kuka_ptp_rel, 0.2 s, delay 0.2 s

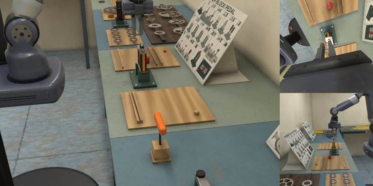R joints -8 25 91 0 64 -83, 473 56 1039, 0 0 -100, 100 1 0, 14. Torso joints 540. Base. Camera 295 -1205 1456, 13 87 -47, 99 -15 -2

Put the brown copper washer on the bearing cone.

PTP_REL {A1 1.82, A2 0.34, A3 -0.24, A4 0.00, A5 -0.11, A6 -1.82}
GRIP(12.5)
